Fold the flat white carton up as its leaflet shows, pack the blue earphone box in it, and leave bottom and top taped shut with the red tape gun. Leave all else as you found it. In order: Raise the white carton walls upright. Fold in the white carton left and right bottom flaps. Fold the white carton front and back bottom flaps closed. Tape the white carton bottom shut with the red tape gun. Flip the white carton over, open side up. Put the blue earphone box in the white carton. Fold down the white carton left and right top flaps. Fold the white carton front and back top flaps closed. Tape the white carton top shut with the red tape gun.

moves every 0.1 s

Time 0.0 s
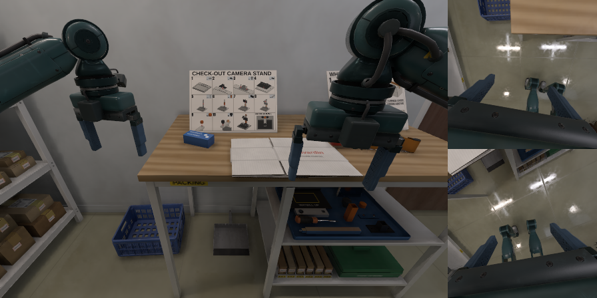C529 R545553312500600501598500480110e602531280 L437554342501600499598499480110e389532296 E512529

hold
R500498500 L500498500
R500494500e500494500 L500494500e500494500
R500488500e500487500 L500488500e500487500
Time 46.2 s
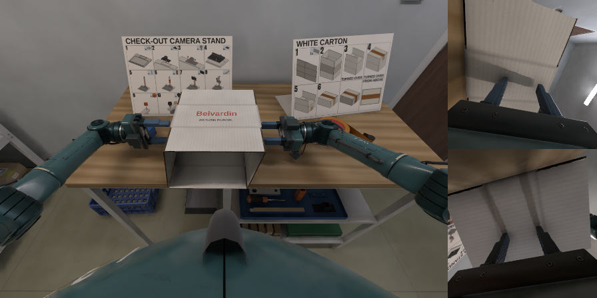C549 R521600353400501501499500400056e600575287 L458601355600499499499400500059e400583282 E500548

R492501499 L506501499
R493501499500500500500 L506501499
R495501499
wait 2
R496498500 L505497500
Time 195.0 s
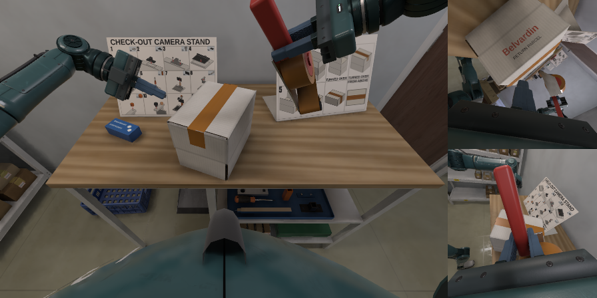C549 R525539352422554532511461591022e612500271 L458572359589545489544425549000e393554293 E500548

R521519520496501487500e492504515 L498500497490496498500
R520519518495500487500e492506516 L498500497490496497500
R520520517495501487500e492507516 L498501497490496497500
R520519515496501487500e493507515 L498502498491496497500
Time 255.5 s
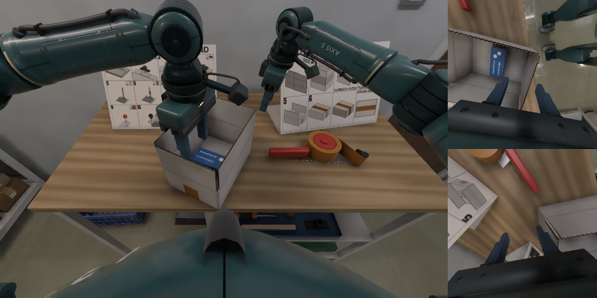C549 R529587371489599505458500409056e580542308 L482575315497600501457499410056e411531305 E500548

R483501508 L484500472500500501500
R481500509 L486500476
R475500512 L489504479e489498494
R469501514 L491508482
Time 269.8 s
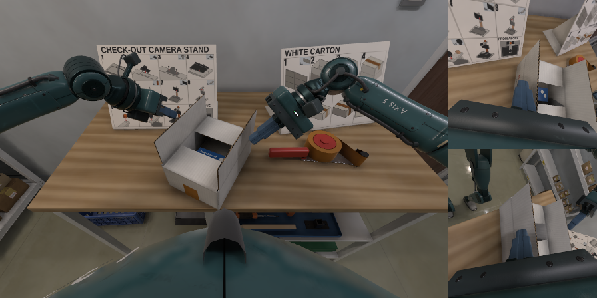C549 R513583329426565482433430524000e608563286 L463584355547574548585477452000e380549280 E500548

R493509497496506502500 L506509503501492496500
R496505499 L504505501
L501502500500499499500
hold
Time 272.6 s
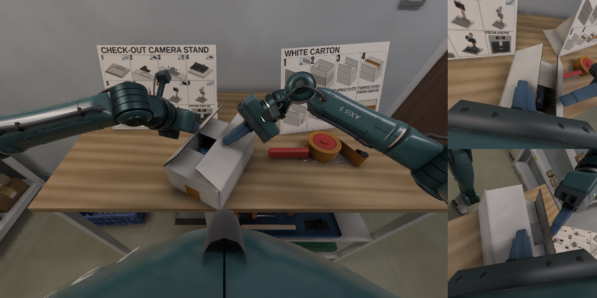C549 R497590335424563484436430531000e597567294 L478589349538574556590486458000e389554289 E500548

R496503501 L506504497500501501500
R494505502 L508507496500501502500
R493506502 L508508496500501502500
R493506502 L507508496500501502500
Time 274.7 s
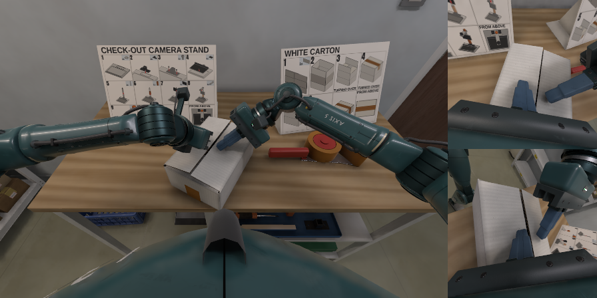C549 R493597337423562484436429531000e592570295 L483598347529575560590500457000e396558294 E500548

hold
R498503500 L502503497
R498504500 L501504495
R498504500 L501505494499502500500
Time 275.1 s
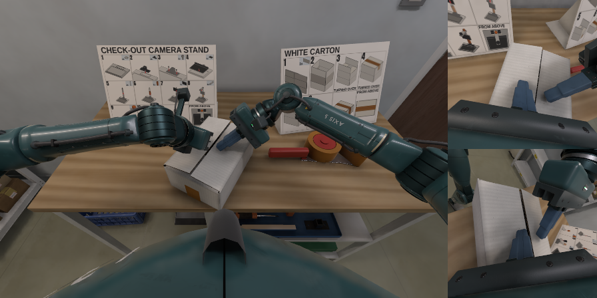C549 R493597337423562484436429531000e592571295 L483598346529574560590500457000e396558294 E500548

R498504500 L501505493
L501505492
R499504501 L500505492
L500505492498502500500
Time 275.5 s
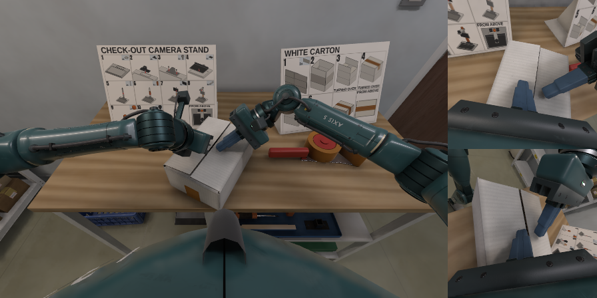C549 R493598337423562484436429531000e592571295 L483598344530574560590500456000e395559293 E500548

L500504492
L500504492
R499503500 L500504493
L500504493
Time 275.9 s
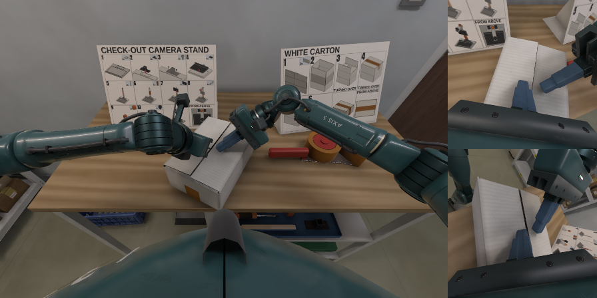C549 R493598337423562484436429531000e592571295 L484599342531574559589499455000e394559292 E500548

R500503500 L500505493e499499499
L500505492
L500504492
R500504501 L500504491
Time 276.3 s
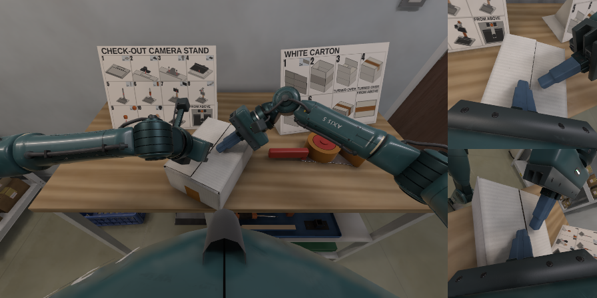C549 R493599337423562484437429530000e592571295 L484600339531575559589499455000e394560292 E500548

L500503492
hold
hold
hold
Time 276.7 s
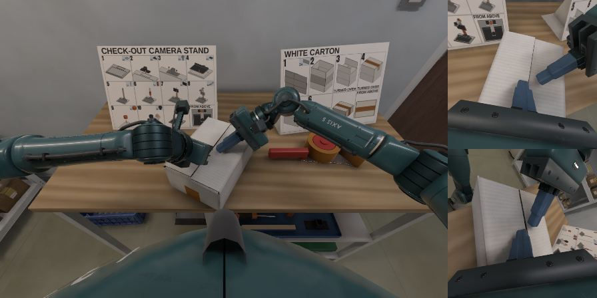C549 R493599337423562484437429530000e592572295 L484600337531575559589499455000e394560292 E500548

L501503499499500500524
L503503498
L505502498
L506502498
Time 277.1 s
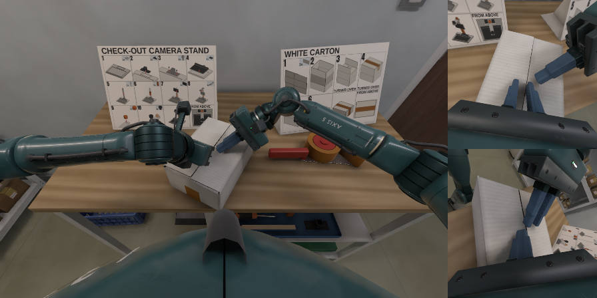C549 R493599337423562484436429530000e592572295 L485600337531575559589499455017e395560293 E500548

L504503499
L504503499
L503503500
L502503500
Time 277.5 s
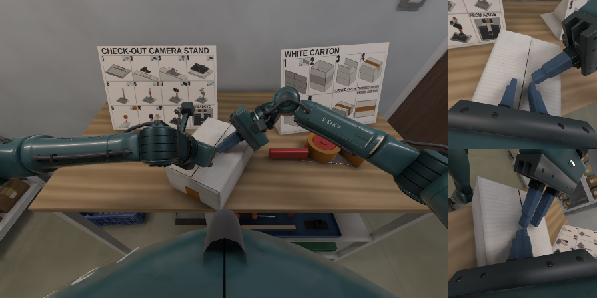C549 R493599337423562484436429530000e592572295 L487600336530575559589499455024e397561293 E500548

hold
L500503500
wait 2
R500497501 L500503500
R501490500 L500504500
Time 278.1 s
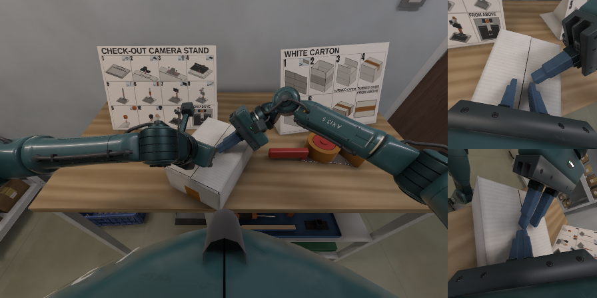C549 R493599337423562484436429531000e592571295 L487600336530575559589499455024e397561293 E500548

R508481495 L500505500
R517477492
R522484495499503498500 L500505500
R523493499497507496500
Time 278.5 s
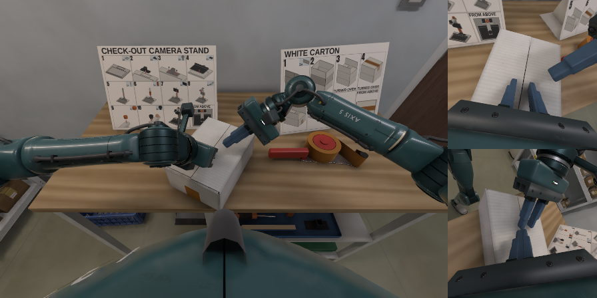C549 R499591335424563486436430532000e598567293 L487601336531575559589499455024e396561293 E500548

R514498501498505496500
hold
R500500501499500500500
hold
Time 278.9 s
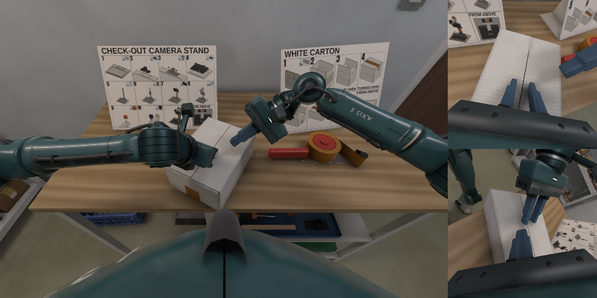C549 R502590335425565488435433536000e601566292 L487601336531575559589499455024e397561293 E500548

R500501500
R500501500
hold
R506500502499502498540
R515500505498507495540
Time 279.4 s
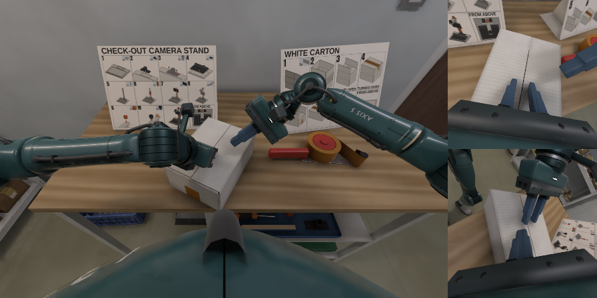C549 R503590335426566488435434538000e601565291 L487601336531575559589499455024e397561293 E500548

R521499508497510493540
R522499508496511493540
R521500510496511492540
R522501511496511492540
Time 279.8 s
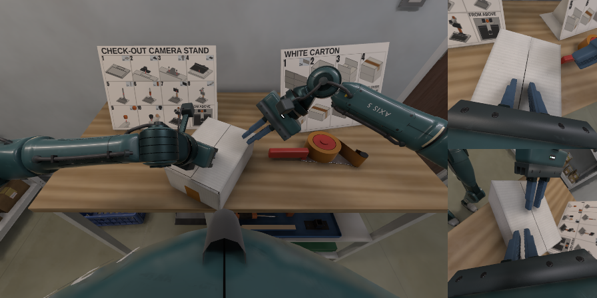C549 R513590339432573496436444552014e606561289 L487601336531575559589499455024e396561293 E500548

R522500512496511492540
R522501511496511492500
R521501511496511493500
R522501510496511493500
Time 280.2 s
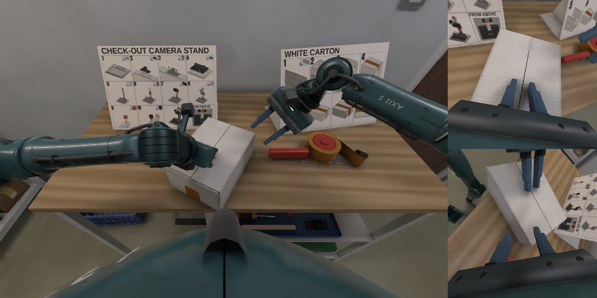C549 R523591344441581502440454566050e608557289 L487601336531575559589499455024e396561293 E500548

R522500510496511492500
R521501508496511492500
R520501507496511492500
R522501506496511492500
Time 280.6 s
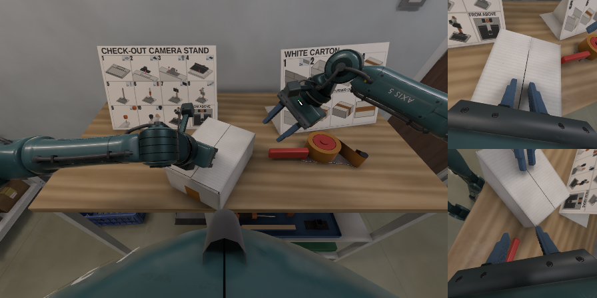C549 R532591348452587506448466578054e610553288 L487601336531575559589499455024e396561293 E500548

R522502506496510493500
R522503505496510493500
R522504504496511492500
R522505504496511492500
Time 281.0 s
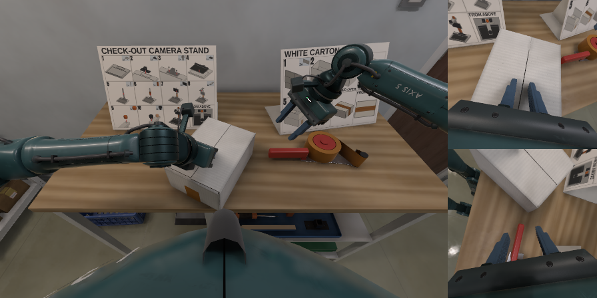C549 R543592350463593508458476587054e611551287 L487601336531575559589499455024e396561293 E500548

R522507504496511492500
R521508505496511492500
R520508505496511492500
R519510503496511492500
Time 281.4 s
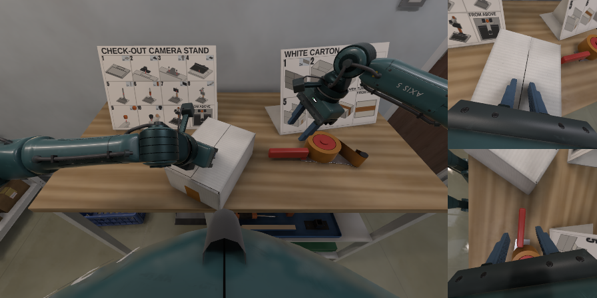C549 R551595352474596507470485594054e611550288 L487601336531575559589499455024e396561293 E500548

R519511502496511493500
R518511502496511493500
R517512503496510492500
R514514503496510492500
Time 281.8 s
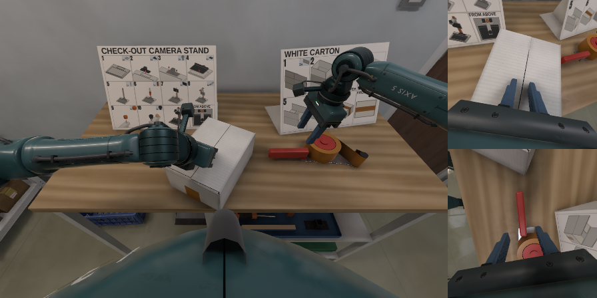C549 R561601353488599504486494599054e611550288 L487601336531575559589499455024e396561293 E500548

R513520502496510493500
R511529501497508494500
R508529501498506496500
R505521500498504497500
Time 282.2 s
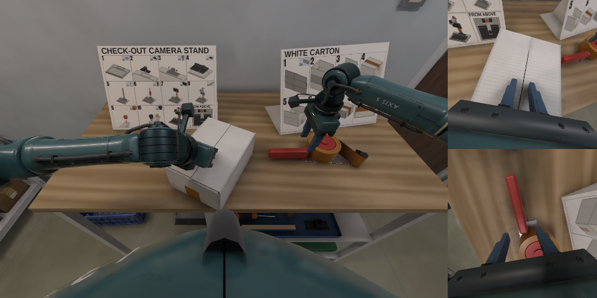C549 R566611354497600500499500600054e609553290 L487601336531575559589499455024e396561293 E500548

R503512500499503498500
R501504501
hold
R500501500
hold
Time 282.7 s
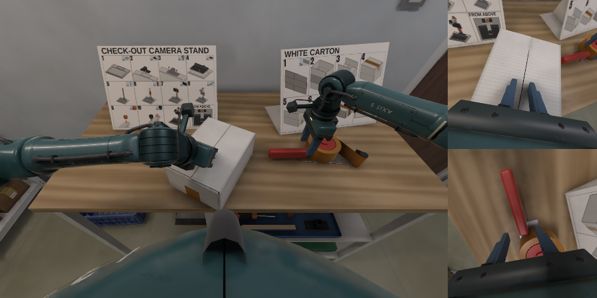C549 R566615354499600499501501600054e608554290 L487601336531575559589499455024e396561293 E500548

hold
R500503501
R500507501
R499512501
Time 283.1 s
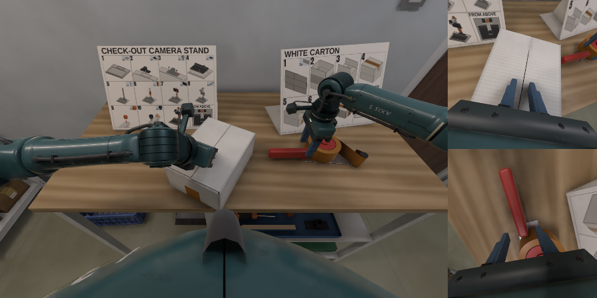C549 R566617354499600499501501600054e608554290 L487601336531575559589499455024e396561293 E500548

R499514500500499500500
R499513500
R499510500
R499506500
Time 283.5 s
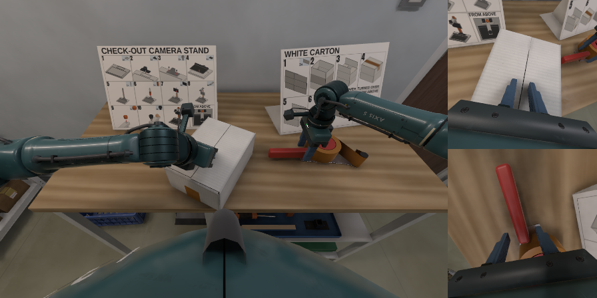C549 R566622354499600499500501600054e607557290 L487601336531575559589499455024e396561293 E500548

hold
hold
R500503501
R500506501
R500510500
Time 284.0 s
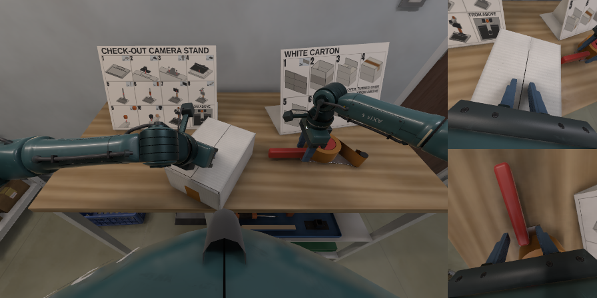C549 R566623354499600499501501600054e607557290 L487601336531575559589499455024e396561293 E500548

R501511500
R501510500
R500507501
R500504501
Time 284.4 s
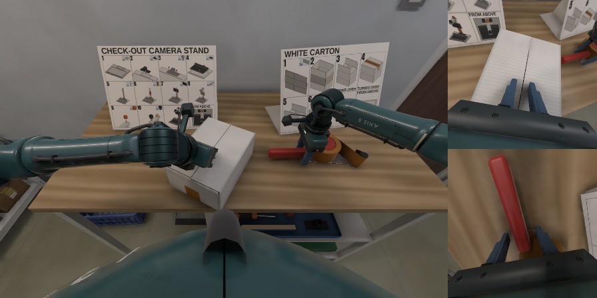C549 R566627354499600499501501600054e606559290 L487601336531575559589499455024e396561293 E500548

hold
hold
R500500500
R500500500500500500460
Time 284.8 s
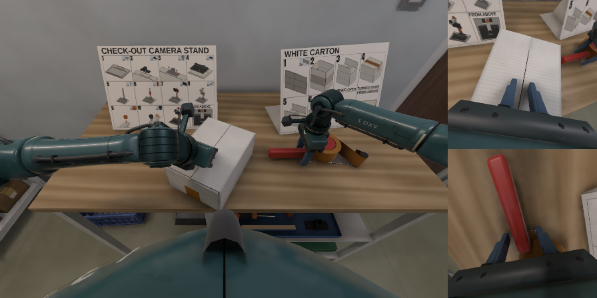C549 R566627354499600499501501600053e606559290 L487601336531575559589499455024e396561293 E500548

R500500500500500500460
R500500500500500500460
R500500501500500500460
hold
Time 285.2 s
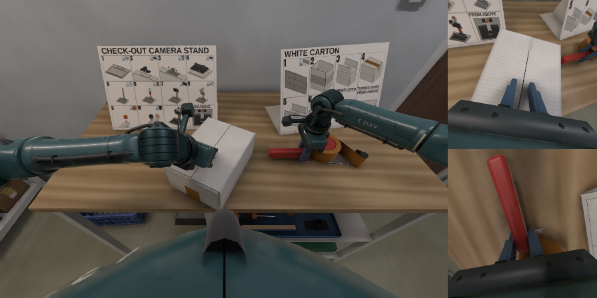C549 R566627354499600500500500600022e606559290 L487601336531575559589499455024e396561293 E500548

hold
hold
hold
R500495500
R500487500
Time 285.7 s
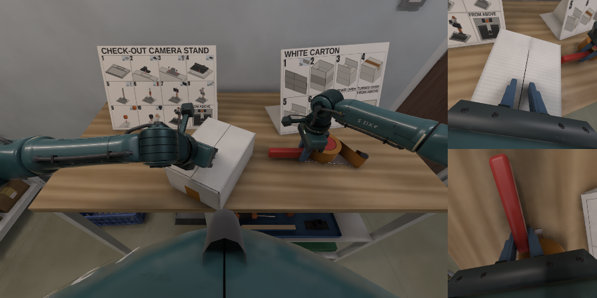C549 R566627354499600499500501600022e606559290 L487601336531575559589499455024e396561293 E500548

R500475502
R500467501
R498464502502501503500
R496467503503502507500
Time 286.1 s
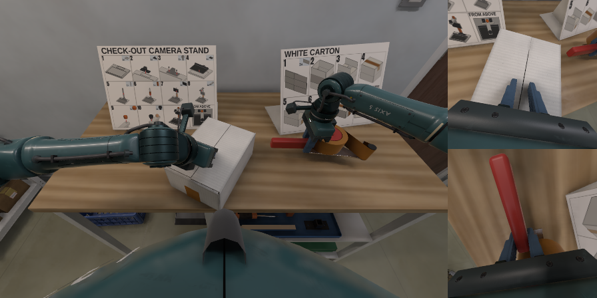C549 R565614354496600500501500600022e608554289 L487601336531575559589499455024e396561293 E500548

R494468504503502510500
R490470505504502512500
R489472506504502512500
R489473506504502512500
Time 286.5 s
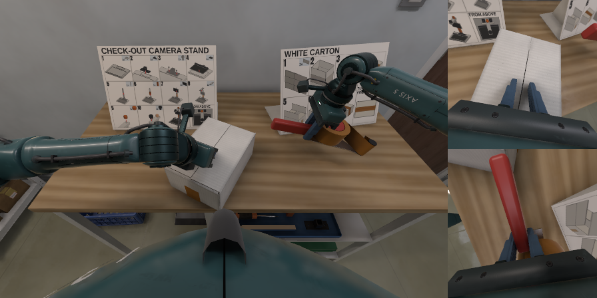C549 R561601356478597506505495600022e612552287 L487601336531575559589499455024e396561293 E500548

R491475506504502512500
R492477505505503512500
R492479505504503512500
R493479505504502512500
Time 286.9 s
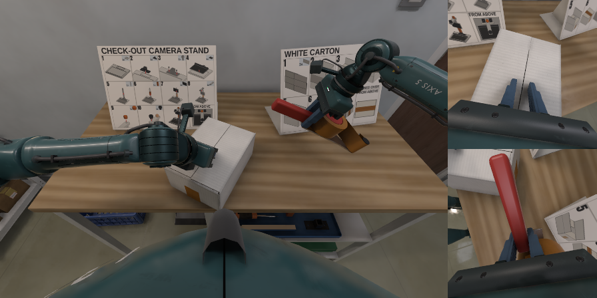C549 R557591358460591513510491599022e614551284 L487601336531575559589499455024e396561293 E500548

R493480505504502513500
R493481505504502513500
R494482505504503512500e506499493
R493483505504503512500
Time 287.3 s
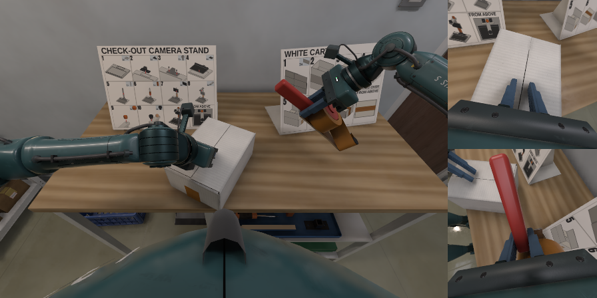C549 R554582360443580520516487598022e617552281 L487600336531575559589499455024e396561293 E500548

R493483505505502512500
R493483505505502512500
R493483505504503512500
R493484505504503512500
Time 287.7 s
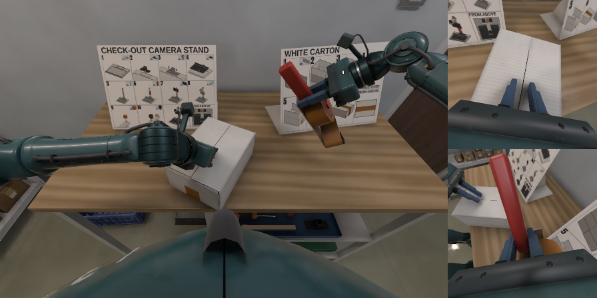C549 R550575363429565527523485596022e618553278 L487600336531575559589499455024e396561293 E500548

R493484505504502512500
R493484505504502513500
R492485505504503513500
R491485504504503512500
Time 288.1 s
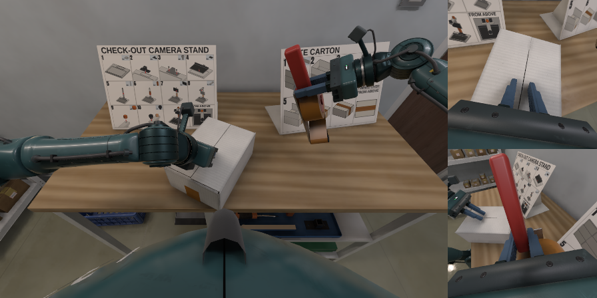C549 R547568365419548533530485594022e619556276 L487600336531575559589499455024e396561293 E500548

R490485503504502512500
R489485503504502513500
R488484504504503513500
R487484505504503512500
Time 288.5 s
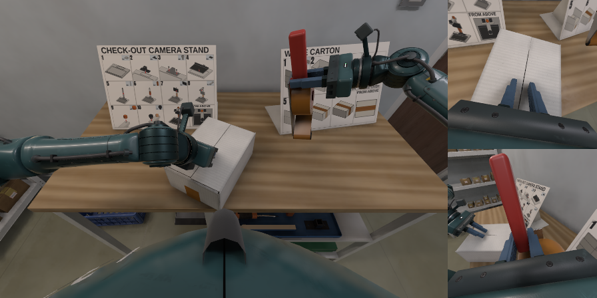C549 R542561366412529539536486592022e618560275 L487600336531575559589499455024e396561293 E500548

R485485505505502512500
R484487504505502513500
R484489505504502513500
R484492506503502512500
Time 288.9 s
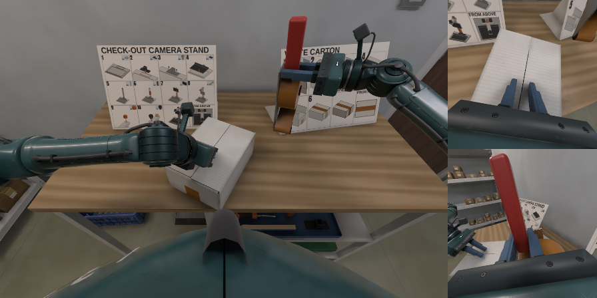C549 R536556368410511543541487590022e615567276 L487600336531575559589499455024e396561293 E500548

R483497508500502510500
R483502512496501508500
R482509520493501506500
R480516528491501505500
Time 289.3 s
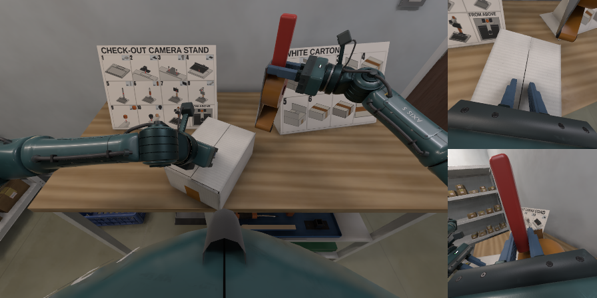C549 R528557374410499545545498589022e608572281 L487600336531575559589499455024e396561293 E500548

R479519532491500504500
R479521532490500504500
R481518529490500505500
R483517527489500505500
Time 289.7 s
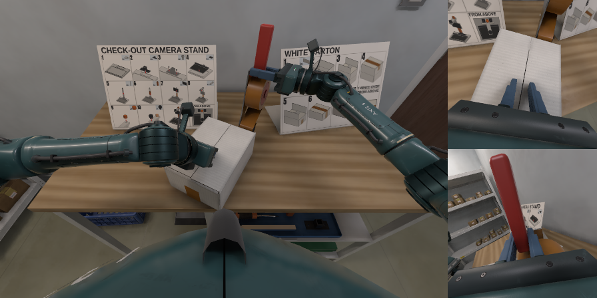C549 R519565386410499545544513589022e594574292 L487600336531575559589499455024e396561293 E500548

R486514524489501505500
R489512520490501505500
R493509514492500504500
R496505509495500503500
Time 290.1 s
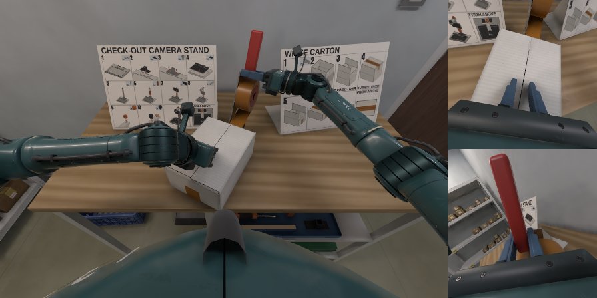C549 R513571396410499545542531585022e584573298 L487600336531575559589499455024e397561293 E500548

hold
R499500501499500500500
hold
hold
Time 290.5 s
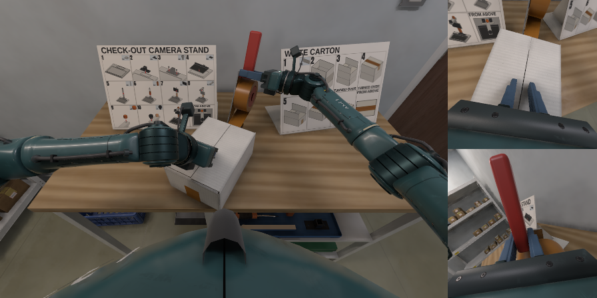C549 R513572397411500545542534584022e582572299 L487600336531575559589499455024e396561293 E500548

R501500500500500501500
R501501500499500501500
R499502500498500501500
R499502500498501501500
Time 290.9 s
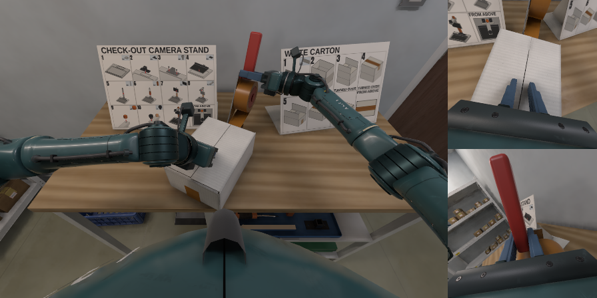C549 R513573397411499545542535584022e582573299 L487600336531575559589499455024e396561293 E500548

R499503499498501502500
R499503499498500502500
R499502499497500501500
R499502499497500501500
